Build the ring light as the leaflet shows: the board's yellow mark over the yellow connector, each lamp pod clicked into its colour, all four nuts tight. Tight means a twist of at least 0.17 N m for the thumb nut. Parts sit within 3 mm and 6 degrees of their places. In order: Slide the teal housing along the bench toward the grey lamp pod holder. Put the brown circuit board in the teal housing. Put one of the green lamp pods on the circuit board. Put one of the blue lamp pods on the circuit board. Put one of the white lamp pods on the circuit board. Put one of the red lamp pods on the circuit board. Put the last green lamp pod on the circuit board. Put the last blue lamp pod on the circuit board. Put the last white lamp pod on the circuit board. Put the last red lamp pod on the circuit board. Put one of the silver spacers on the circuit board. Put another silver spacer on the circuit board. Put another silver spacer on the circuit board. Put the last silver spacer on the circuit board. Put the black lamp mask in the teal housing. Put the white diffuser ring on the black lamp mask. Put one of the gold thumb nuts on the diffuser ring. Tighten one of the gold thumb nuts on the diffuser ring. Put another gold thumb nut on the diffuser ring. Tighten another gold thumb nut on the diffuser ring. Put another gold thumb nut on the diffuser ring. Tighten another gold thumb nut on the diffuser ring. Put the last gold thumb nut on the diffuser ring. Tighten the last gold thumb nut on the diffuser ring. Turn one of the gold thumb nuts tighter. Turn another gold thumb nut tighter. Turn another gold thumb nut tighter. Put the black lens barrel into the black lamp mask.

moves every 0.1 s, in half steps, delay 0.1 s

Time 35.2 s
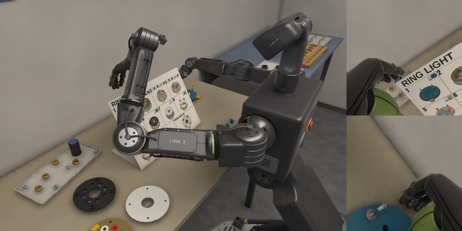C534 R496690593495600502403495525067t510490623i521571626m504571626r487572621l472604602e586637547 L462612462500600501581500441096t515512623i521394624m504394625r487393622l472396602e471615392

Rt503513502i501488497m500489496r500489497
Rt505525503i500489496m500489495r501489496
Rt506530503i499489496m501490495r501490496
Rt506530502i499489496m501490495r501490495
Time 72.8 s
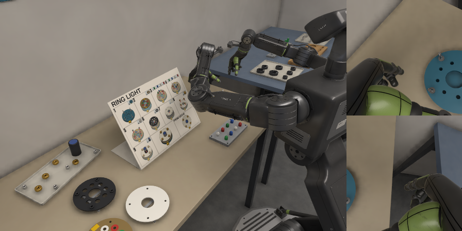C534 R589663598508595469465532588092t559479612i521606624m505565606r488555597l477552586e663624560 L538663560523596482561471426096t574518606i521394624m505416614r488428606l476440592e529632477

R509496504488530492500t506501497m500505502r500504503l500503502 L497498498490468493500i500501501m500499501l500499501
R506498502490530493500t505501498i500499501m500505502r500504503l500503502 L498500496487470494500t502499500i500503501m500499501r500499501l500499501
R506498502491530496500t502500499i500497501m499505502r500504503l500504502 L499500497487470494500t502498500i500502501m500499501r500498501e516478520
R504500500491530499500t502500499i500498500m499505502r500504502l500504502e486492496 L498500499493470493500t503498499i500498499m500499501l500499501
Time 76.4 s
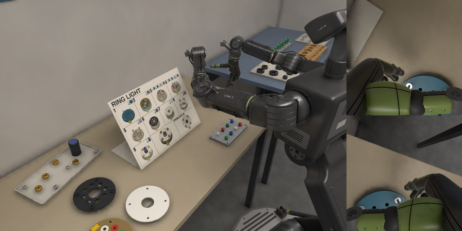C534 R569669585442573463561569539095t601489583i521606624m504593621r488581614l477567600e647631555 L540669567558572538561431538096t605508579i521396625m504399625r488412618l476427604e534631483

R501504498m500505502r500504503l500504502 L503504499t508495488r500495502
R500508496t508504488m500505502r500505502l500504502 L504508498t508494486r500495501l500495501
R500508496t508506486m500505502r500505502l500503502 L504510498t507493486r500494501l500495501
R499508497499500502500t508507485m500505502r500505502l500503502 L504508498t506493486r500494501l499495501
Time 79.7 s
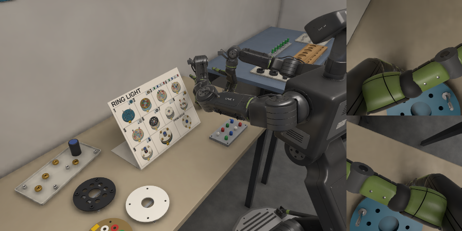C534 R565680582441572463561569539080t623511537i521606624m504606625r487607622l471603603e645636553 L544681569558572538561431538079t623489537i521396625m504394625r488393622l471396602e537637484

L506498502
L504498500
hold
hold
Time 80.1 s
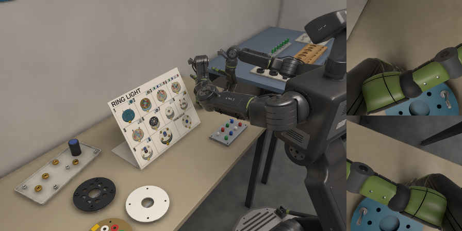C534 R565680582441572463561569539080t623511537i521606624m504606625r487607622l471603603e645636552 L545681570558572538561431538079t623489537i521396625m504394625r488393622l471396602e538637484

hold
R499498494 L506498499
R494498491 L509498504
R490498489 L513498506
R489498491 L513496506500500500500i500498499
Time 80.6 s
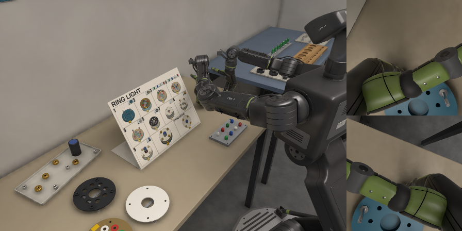C534 R564680581441572463561569539081t623511537i522606624m504608625r487607622l471603603e644636552 L546681571558572538561431538080t623489537i521395624m504392625r488393622l471396602e538637485

R488498490i499499500m500497501 L516498505m501503500
R489498488i499497501m500494502 L516498505i501500500m501507501
R489500488i499493503m500490503 L517498506i501500500m501511502
R487500487m500485503r501499500 L517498506i501500500m500514503r499501500
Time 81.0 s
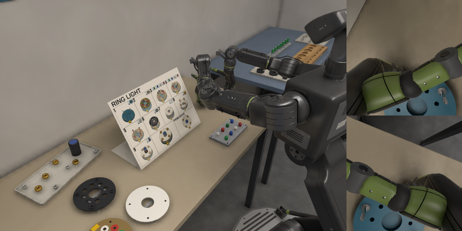C534 R563680581442573464562568539084t623511537i521609623m504611624r487608621l471603603e643635552 L546681571557573537562432539083t623489537i521392623m504390624r488393621l471396602e540636486

R485500486i499491503m500483503r501498500 L519498507m500516503
R484500485i499489503m501482502 L521498509i500501500r499502500
Rm501482502r500498501 Li500502501m500517503r499502501
R481498481r500499501 L521496509i500503501m500517502r500503501
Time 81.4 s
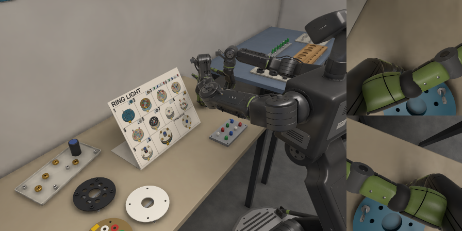C534 R563681581443574465563567539081t623511537i521606624m503608625r488606621l471603603e642635551 L547681571556575536563433540084t623489537i521392623m504389624r487393621l471396602e541636487

Ri500491503m502483502r499500500 Lm501518502r500503502
Ri500494502r500501500 Li500508502r501504502
Ri500497501m502484502r499502499 Li500511503m501517502r502505502
Ri500497501m502484502r500501500 Li501507503r503506501
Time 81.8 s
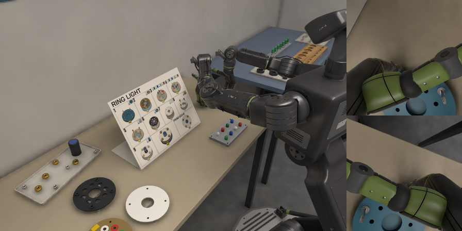C534 R563681581443575465563567539081t623511537i521606624m504608624r488607622l471603603e642635551 L547681571556575536563434540083t623489537i521392623m504390624r487393622l471396602e541635487

Ri499498501 Li500507503m501516503
R480498483i499499500m501484503 L524496511m501515503r502504500
R479498481m501485503 L526496512i499510503m501514503r501504500
R479498481i498494502m500484503r500498500 L526496512m500514503
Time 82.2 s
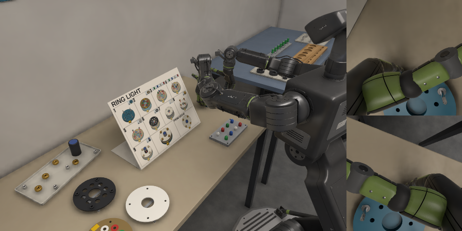C534 R563680581444575465563567539084t623511537i521609623m504611624r487608621l471603603e641635551 L547681571556575536563434541083t623489537i522392623m504390624r488393621l471396602e541635487

R479500481i498491503r501496500 L527496513r500504500
R479498481i499493503m500482503r501494501 L527494513i498508503m499514503r500504501
R478496479r501493502 L527492513r499505502
R478494479i500492503r501491503 L530490512m500516503r500506504
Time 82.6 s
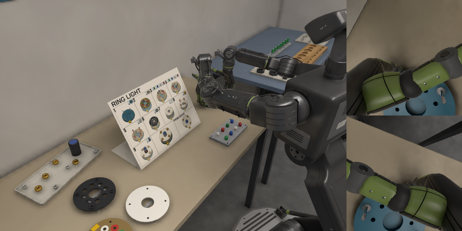C534 R562680581444575465564566540085t623511537i521610623m503612624r487608621l471603603e640634551 L547681572555575536563434541085t623489537i521390623m503388623r487392620l471396602e542635488

R478490479i500490503m502482503r502490504 L528486511
R476486478i501490504r502488504 L528484511i500510503m501518503r501509504
R477482476r502487504 L530480512i501510503m502518503r502513504
R477480476i500493503r501485503 L531480511i501509503r502513503
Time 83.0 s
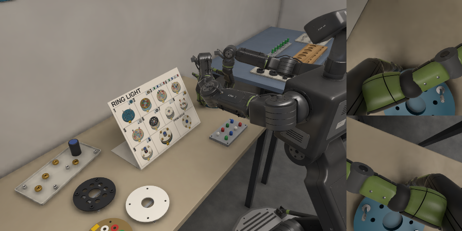C534 R562679581444575465564566540085t623511537i522610623m505612624r488609622l471603603e640634551 L547680572555575536563434541086t623489537i521389622m504386623r487390622l471396602e542634488

R477482476i498491503m499482503r499486503 L531480511i501507503m501518503r502511502
R477486476i497490503m498482503r498487503 Lr502509502
Ri496489504m497482503r498488502 L531488511i499507503r501509502
R476490478i496486504r499489502 Li497510504r500511503
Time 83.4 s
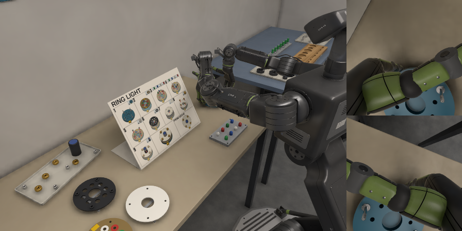C534 R562678581444575465564566540085t623511537i521609623m503612624r487607622l471603603e640633551 L547678572555576536564434541088t623489537i523388622m505385623r489389621l471396602e542633488

Ri497484505r500490501 Lr498512503
R476492475i499486505m502482503r503491501 Lr498514503
Ri501486505m504482503r505495501 Lr499515504
Ri502484505m505482503r507497501 Lr500518504
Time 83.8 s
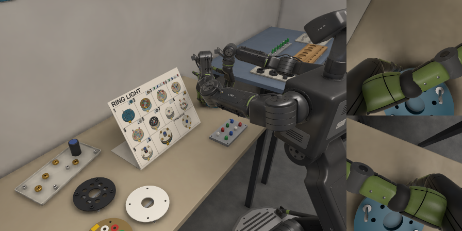C534 R562678580444575465564566540085t623511537i520609623m503613624r486604622l471603603e640633551 L547678572555576536564435541088t623489537i521388622m504385623r486389620l471396602e542633488

Ri502483505m504482503r507499501 L530492512r501518504
Rr505500501 Lr503518504
Ri496483505m498482503r501501501 Lr504518504
Ri492483505m495482503r497501501 Lr505518503
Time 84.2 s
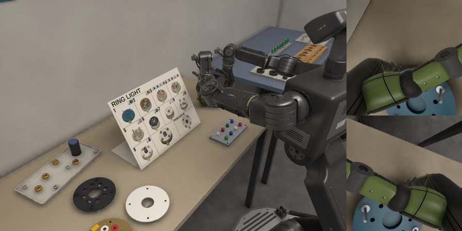C534 R562678581444575465564566540087t623511537i526610622m508614623r492607622l471603603e640633551 L547678572555576536564435541087t623489537i521388622m504386623r486391621l471396602e542633488

Ri490483505r493500500 Lm501518503r505518503
Ri490483505r492500499 Lr505518503
R476492475i492483505r493500498 L531488511
R474490474r497501498 L533486512m501517503
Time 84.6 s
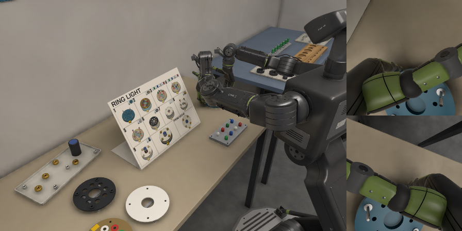C534 R562677581444575465564566540088t623511537i518612621m502615623r484607622l471603603e640633551 L547678572555576536564434541086t623489537i522389622m506386623r488391621l471396602e542633488

R474484474r503500498 L532482513m501518503r503518503
R475482472r505500500 L533480514r502518504
R475482472r504500501 L533480514r501517504
R474482474r505497503 L533482514r500517504
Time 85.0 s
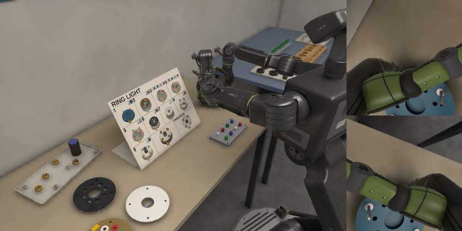C534 R562676580444576466564565540089t623511537i517613621m501616623r486608620l471603603e640632551 L548676572555576535564435541086t623489537i522389622m507386623r488391621l471396602e542632489

Rr506494504 L535484513r500518504
R474490474r507493504 L535488513r500516503
Rr504491503
Ri497482506r502489502
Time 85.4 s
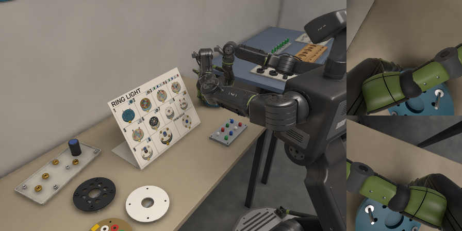C534 R561675580444576465564565540089t623511537i517613621m502616623r490609623l471603603e639632551 L548675573554576535564435541088t623489537i522388622m506385623r487393622l471396602e542632489

R473492471r500495500 L536492514
Rr498498499 Lr502517503
Rr497498499
Rm502480504r496496500 Lr503517503
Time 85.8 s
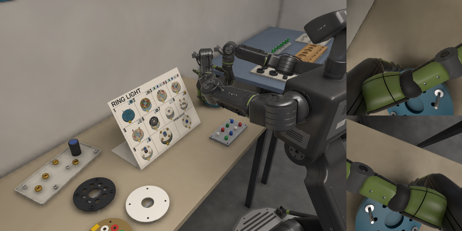C534 R561675580445576466564565540089t623511537i516613621m501616622r488609621l471603603e639631551 L548675573554576535564435541088t623489537i522388622m506384622r487393621l471396602e542632489

Rr496494501
Rr498492502
Rr501499501 Lr503517503
Rr503503500
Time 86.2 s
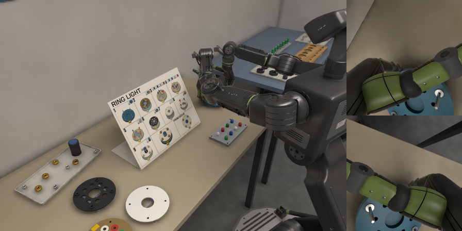C534 R561675580445576466564565540090t623511537i516613620m501617622r485602622l471603603e639632551 L548675573554576535564435541088t623489537i522388622m507384622r487393621l471396602e543632489

hold
hold
R474494474 L535492513
R477498476r500501500 L533496512
R479502477 L530500510r502517503
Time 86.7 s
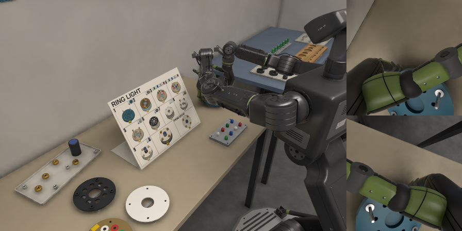C534 R561675580445576466564565540090t623511537i516614620m501617622r487606622l471603603e639632551 L548675573554576535564435541088t623489537i522388622m507384622r488393621l471396602e542632489

R479506477 L530504510
R479508477 L528508511
R481512478r500502499 L528508511m501519503
R482512476r500503499 L528508508r502515503
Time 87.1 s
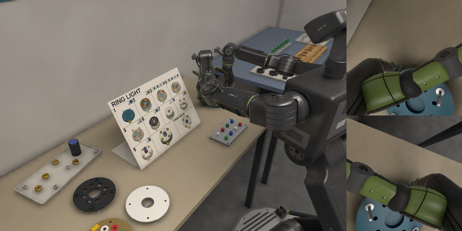C534 R561677580444575465564566540089t623511537i516613621m501617622r487606622l471603603e640633551 L548677572555576535564435541087t623489537i522388622m507385623r488394621l471396602e542633489

R480508475r500505499 L527506510r501514503
R482506479r500501500 L525504509507500493500m500517503r501513503
R481510481r500499500 L527506510m500517503r501511503
R481512481r500499500 Lr500509503
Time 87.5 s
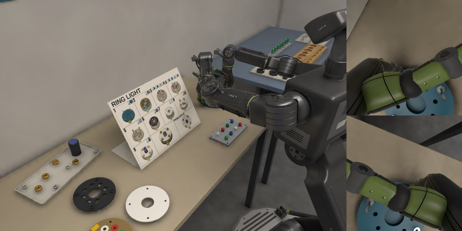C534 R561678580444575465563566541085t623511537i515603625m502620621r488608621l471603603e640634550 L548679572555576536564434541085t623489537i521390623m508387623r488395622l471396602e542634488

L527508513i498508503r499506502
Rr500501501 Lm500517502r499504502
Li498508503r498501501
Rr500503500 Lr498499500
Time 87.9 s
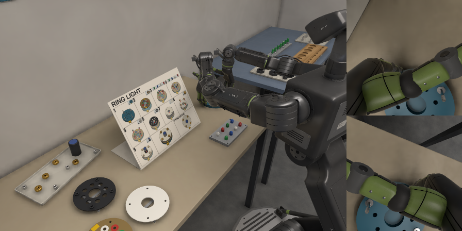C534 R562679580445576465564565541084t623511537i515602625m502618621r488606622l471603603e639634550 L548679572554576535564435541084t623489537i521391623m508388623r488396623l471396602e543634489

Rr500504499 Lr498497499
Rr500505499 Lm501517503r498495497
R481510481r499507498 L525508509r498493497
R485508483r499508497 L520506506m501518503r498492497
